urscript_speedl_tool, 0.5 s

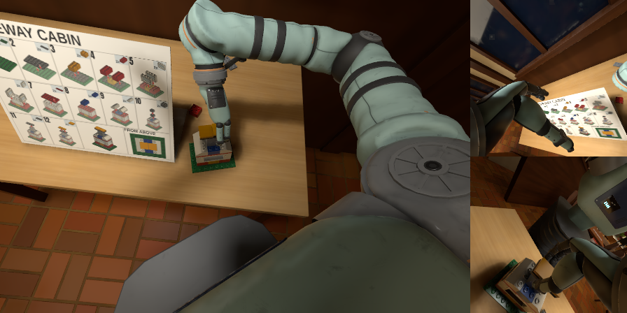R 9 418 257, 0 100 0, 23 0 -97, 42, tips 12 12 105, 18 66 105, 3 66 105. L -185 89 246, 0 100 0, 49 0 -87, 81, tips 13 10 103, 18 -89 104, 3 -90 105. Base. Head -30 55. Camera 1267, 10 91 41, 99 -11 0

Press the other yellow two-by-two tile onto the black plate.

speedl(in_tool([-0.003, -0.002, -0.024, 0.00, 0.00, 0.00]), a=5) # right
rq_move(121) # right
set_thumb([0.000, 0.000, 0.000]) # right
set_index([0.000, 0.000, 0.000]) # right
set_middle([0.000, 0.000, 0.000]) # right
speedl(in_tool([0.000, 0.000, 0.000, 0.00, 0.00, 0.00]), a=5) # left
rq_move(0) # left
set_thumb([0.000, 0.000, 0.000]) # left
set_index([0.000, 0.000, 0.000]) # left
set_middle([0.000, 0.000, 0.000]) # left
set_base([0.000, 0.000, 0.000])
set_head([0.00, 0.00])
